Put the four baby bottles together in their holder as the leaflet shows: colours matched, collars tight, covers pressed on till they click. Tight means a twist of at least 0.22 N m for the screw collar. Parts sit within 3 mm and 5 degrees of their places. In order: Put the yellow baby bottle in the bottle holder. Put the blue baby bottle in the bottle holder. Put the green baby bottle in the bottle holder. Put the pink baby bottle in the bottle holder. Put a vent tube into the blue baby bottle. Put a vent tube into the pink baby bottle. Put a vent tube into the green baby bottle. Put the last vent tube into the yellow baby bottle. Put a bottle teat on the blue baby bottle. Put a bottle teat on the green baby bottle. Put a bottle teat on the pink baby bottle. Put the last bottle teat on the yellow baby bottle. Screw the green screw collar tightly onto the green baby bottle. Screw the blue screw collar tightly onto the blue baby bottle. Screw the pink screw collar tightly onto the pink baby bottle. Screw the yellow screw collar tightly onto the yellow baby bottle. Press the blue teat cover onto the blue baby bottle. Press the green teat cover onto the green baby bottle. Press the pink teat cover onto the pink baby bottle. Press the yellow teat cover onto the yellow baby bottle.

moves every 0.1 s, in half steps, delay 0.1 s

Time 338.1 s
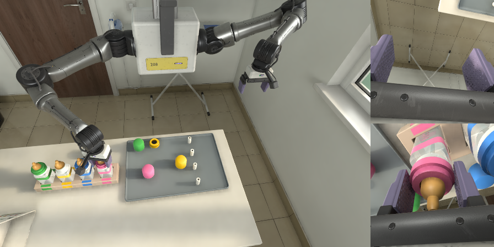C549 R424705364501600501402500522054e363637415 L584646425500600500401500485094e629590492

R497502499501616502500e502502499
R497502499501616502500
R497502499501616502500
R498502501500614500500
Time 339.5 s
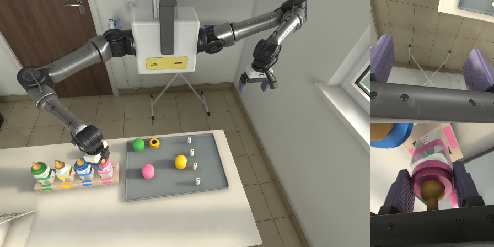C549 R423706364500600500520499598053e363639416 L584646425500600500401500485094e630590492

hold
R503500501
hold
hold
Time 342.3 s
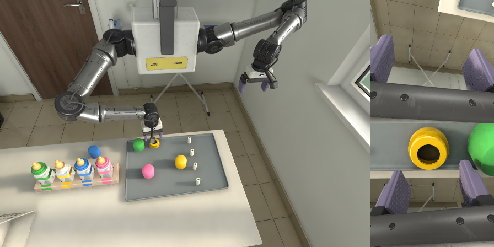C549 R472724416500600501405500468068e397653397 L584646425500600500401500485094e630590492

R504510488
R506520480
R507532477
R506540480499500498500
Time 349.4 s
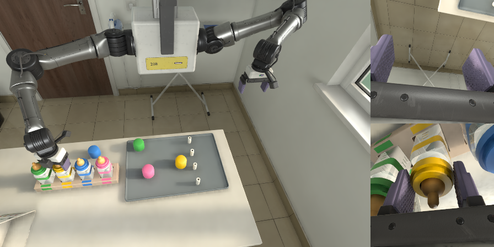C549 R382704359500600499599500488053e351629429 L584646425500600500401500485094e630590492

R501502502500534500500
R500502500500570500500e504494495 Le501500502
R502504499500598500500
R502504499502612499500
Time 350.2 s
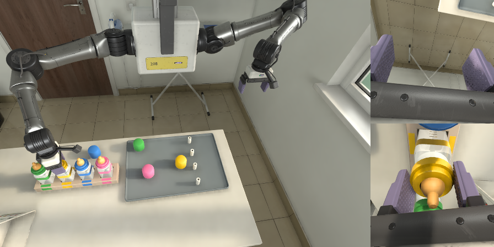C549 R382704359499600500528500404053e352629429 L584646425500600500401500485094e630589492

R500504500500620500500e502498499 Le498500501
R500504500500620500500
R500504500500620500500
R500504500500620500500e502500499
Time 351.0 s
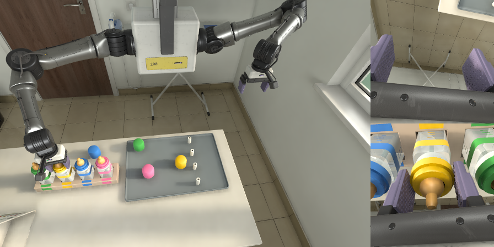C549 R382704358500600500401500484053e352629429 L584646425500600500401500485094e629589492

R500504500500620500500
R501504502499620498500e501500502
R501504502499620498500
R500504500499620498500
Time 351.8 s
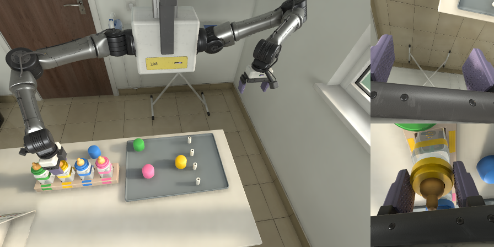C549 R381705359501600500495500600053e352628428 L584646425500600500401500485094e629589492

R500504500498608501500
R498504501498592501500
R500504500498556501500
R500504500500522500500
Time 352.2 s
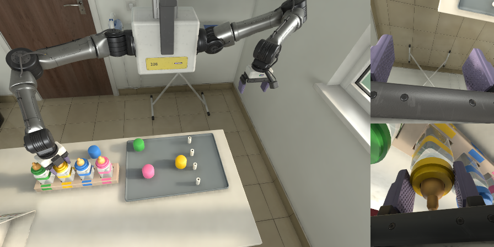C549 R381705359501600500561500579053e352628428 L584646425500600500401500485094e629589492

hold
hold
R500504500498502501514
R498504501498502501513
hold
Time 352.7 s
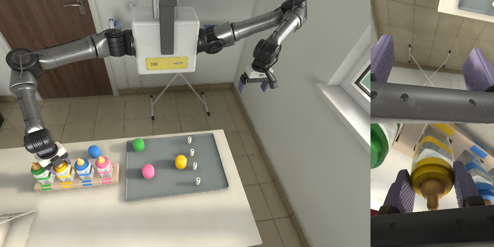C549 R381705359501600500565500576053e352628429 L584646425500600500401500485094e629589492

hold
hold
R502498499
R502498499500494500500
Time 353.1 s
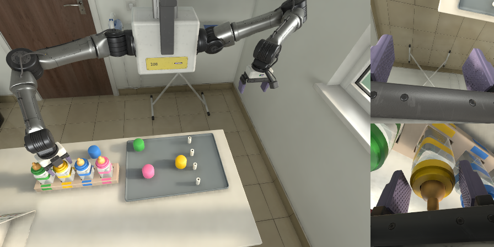C549 R381706359500600499565500576066e352629429 L584646425500600500401500485094e629589492

R500500500500464500500e502496496
R500500500500432500500
R499500498500404500500
R499500498500390500500e502500499
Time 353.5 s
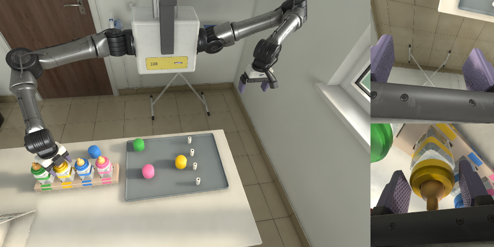C549 R381705359501600499545500589066e352628428 L584646425500600500401500485094e629589492

R500500500500384500500
R502500499500384500500
R500500500500384500500e502498499
R500500500500384500500
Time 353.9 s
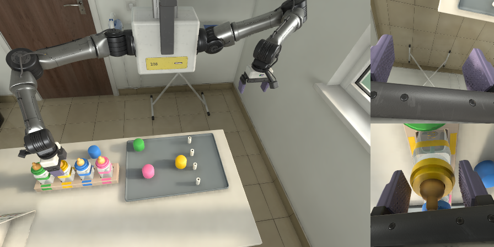C549 R381705358501600500466500594066e352629428 L584646425500600500401500485094e629589492

R499498498500384500500
R500500500500384500500
R500502500500384500500e502500499
R500500500500382500500
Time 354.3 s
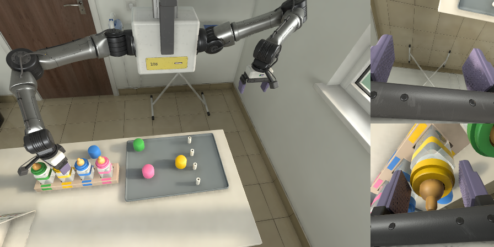C549 R382705358501600500408500539066e352629428 L584646425500600500401500485094e629589492

R502498499500384500500
R501500502500384500500e502500499
R501500502500384500500
R500500500498384501500
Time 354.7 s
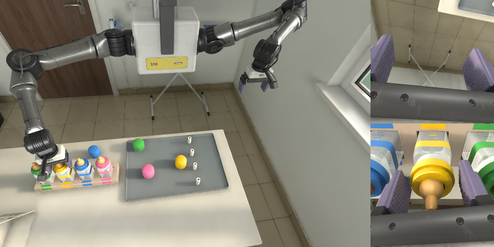C549 R382705359500600501409501458066e352629428 L584646425500600500401500485094e629589492

R500500500500384500500e502500499
R500500500500384500500
R500500500500382500500
R501500502500382500500e502500499
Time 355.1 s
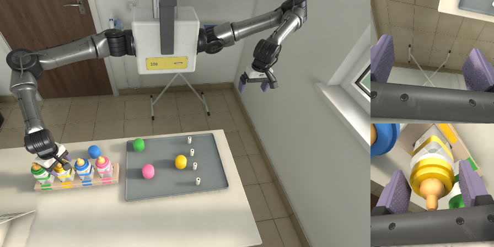C549 R382705359500600500471500404066e352629428 L584646425500600500401500485094e629589492

R501500502500384500500
R500500500498384501500
R498500501500384500500
R498502501500384500500e498500501
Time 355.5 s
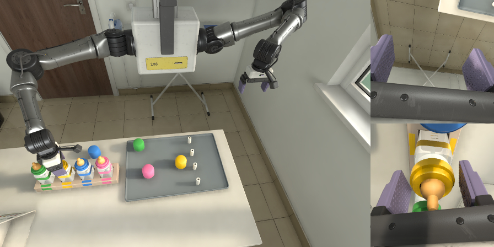C549 R382705359499600500551500414066e352629429 L584646425500600500401500485094e629589492

R500500500500394500500
R502500499500412500483
R500500500500444500500
R498502501500476500500
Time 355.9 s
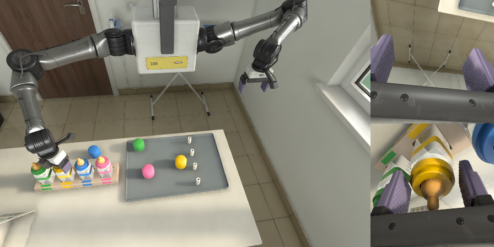C549 R382705359500600500596500472066e351630429 L584646425500600500401500485094e630589492

hold
hold
hold
hold
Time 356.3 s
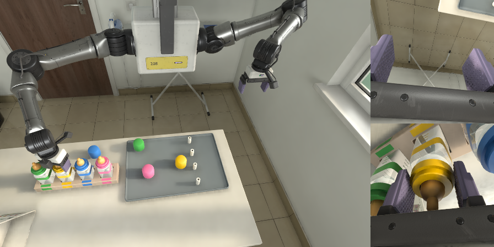C549 R381705359500600500598500482053e351630429 L584646425500600500401500485094e630589492

hold
R502500499500500500495
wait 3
R500498500499534498500e500494500 Le498500501
R500498500499570498500
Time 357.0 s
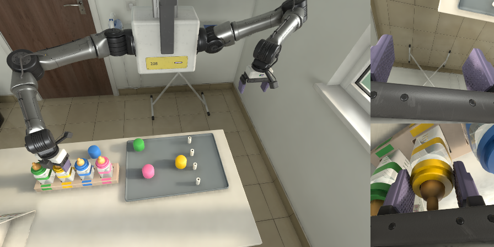C549 R381706359499600500598501482053e352630429 L584646425500600500401500485094e630589492

R502500499500598500500
R502500499500608500500e502500499
R502500499500614500500
R501500497499614498500e500496500 Le500502500
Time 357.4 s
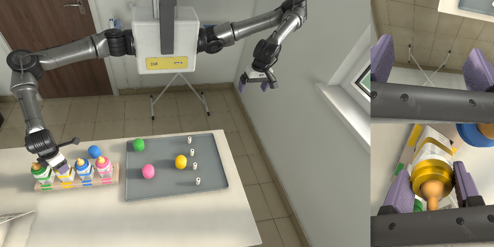C549 R382706359499600500570501428053e352629429 L584646425500600500401500485094e629589492

R501500497499616498500
R501500497498616501500
R499500498498614501500e501498502
R499500498498616501500
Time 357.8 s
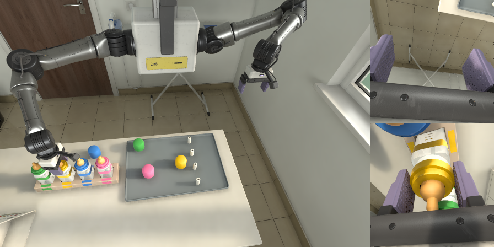C549 R382706359499600501495501400053e352629428 L584646425500600500401500485094e629589492

R499500498500616500500
R499500498500614500500e503498498
R499500498500614500500
R499500498500616500500
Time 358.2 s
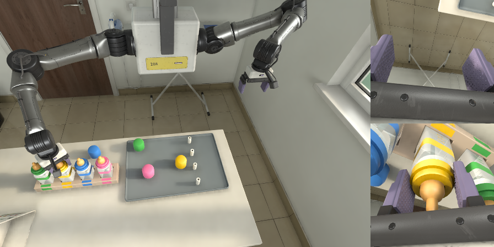C549 R382706359500600501423500436053e352629428 L584646425500600500401500485094e629589492

R499500498500616500500e501498502
R500500500500616500500
R500500500500614500500
R500500500500616500500e502496499
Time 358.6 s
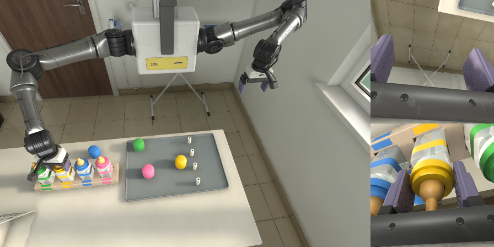C549 R382706358500600501401500513053e352629428 L584646425500600500401500485094e629589492

R500500500500616500500
R500500500500616500500
R501500502500614500500
R501500502499612498500e499498503
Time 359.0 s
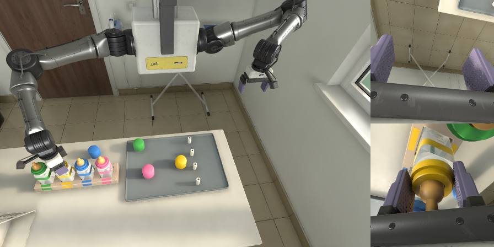C549 R381706358500600501442500582053e352629428 L584646425500600500401500485094e629589492

R500500500499604498500
R500500500500590500500
R500500500500558500500
hold
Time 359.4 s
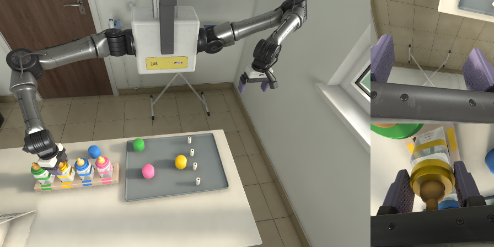C549 R381706359501600500510500600054e352629428 L584646425500600500401500485094e629589492

hold
R499500498500504500500
hold
hold
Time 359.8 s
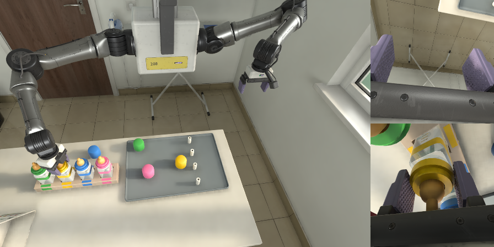C549 R381706359501600500520500598053e352629428 L584646425500600500401500485094e629589492

R500500500500516500500
R500500500500530500500
R500500500498524501500
hold
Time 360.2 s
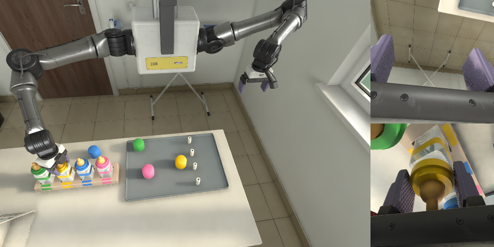C549 R381706359501600500530500595053e352629428 L584646425500600500401500485094e629589492

R500500500500506500500
hold
hold
R502500499500504500514
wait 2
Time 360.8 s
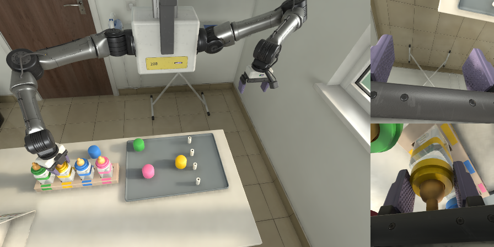C549 R381706359501600500532500595053e352629428 L584646425500600500401500485094e629589492

hold
hold
hold
hold
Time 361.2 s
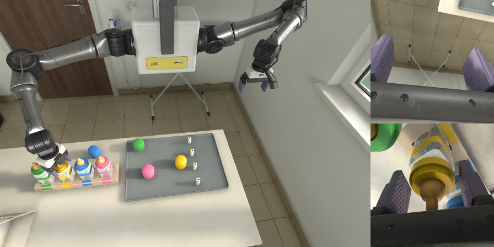C549 R381706359501600500534500594067e352629428 L584646425500600500401500485094e629589492

hold
R498480501500500500505e499488503
R499454503e493482511
R504426507500496500500e487476522
R513414518500490500500e485478525
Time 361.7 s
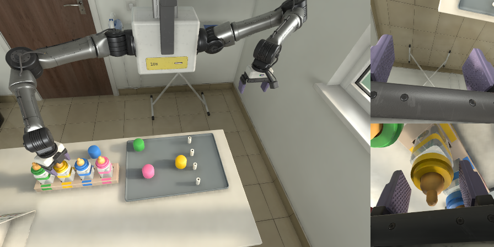C549 R381702359501600500534500594067e351627429 L584646425500600500401500485094e629589492

R532430546500484500500e480484536
R552460574500482500500e476494542
R565494592500484500500
R570520596502486499500
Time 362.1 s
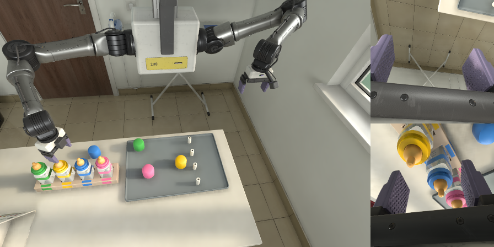C549 R387688367501600499525501597072e347624437 L584646425500600500401500485094e629589492

R570546593503486501500
R565566585502484499500
R550588568502484499500
R534602549502484499500
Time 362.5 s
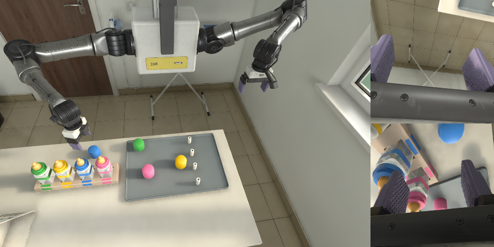C549 R401696386500600499514501599072e345627441 L584646425500600500401500485094e629589492

R520600530500486500500
R512588516500490500500
R504560507499494498500
R501536502499496498500
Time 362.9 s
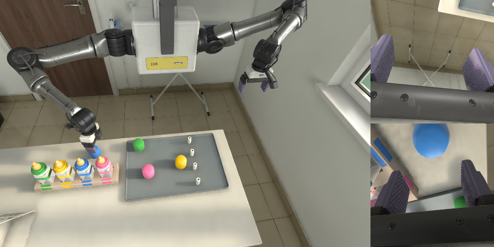C549 R406716393500600500505500600072e347632436 L584646425500600500401500485094e629589492

hold
R500504500
hold
hold
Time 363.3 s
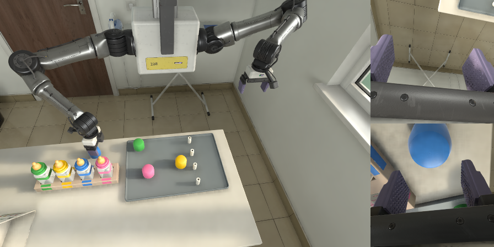C549 R406720394501600500503500600072e348634435 L584646425500600500401500485094e629589492

R485514502e495508510
R472530503e493518516
R466548502e496524512
R472552500501500502476
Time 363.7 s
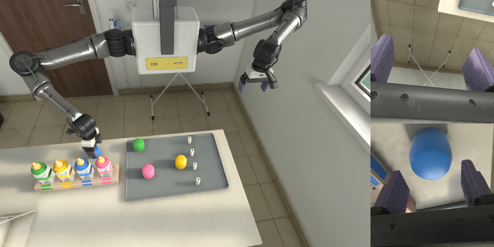C549 R403724394501600500503500600072e347635436 L584646425500600500401500485094e629589492

R484544500
R496530500500500500500
R498516501
R500506500
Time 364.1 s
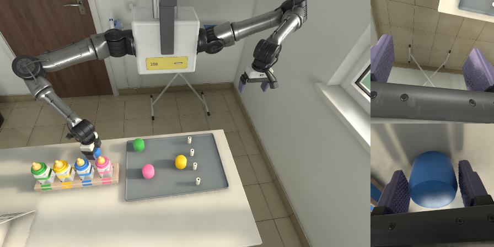C549 R400733394500600500503500600061e348639436 L584646425500600500401500485094e629589492

hold
hold
R500484500
R500468500
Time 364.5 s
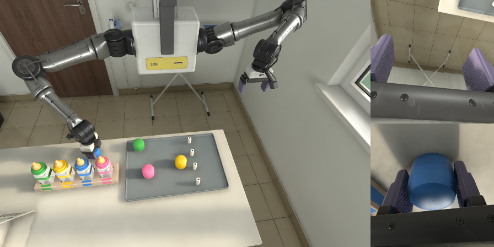C549 R400733394500600500503500600055e348639435 L584646425500600500401500485094e629589492

R498450501500500500490
R498444501
R500456500
R500474500
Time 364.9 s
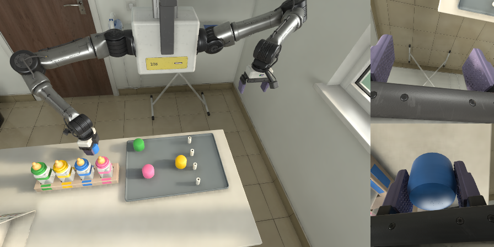C549 R400723394500600500503500600055e345636439 L584646425500600500401500485094e629589492

R502488499
hold
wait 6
R498500501
hold
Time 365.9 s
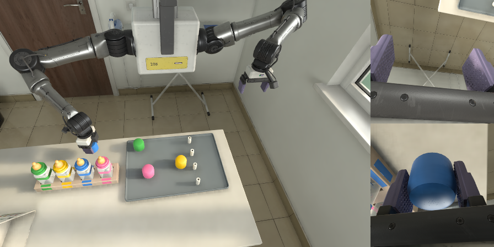C549 R400720394500600500503500600054e345636441 L584646425500600500401500485094e629589492

hold
hold
R500480500
R500456500500502500500
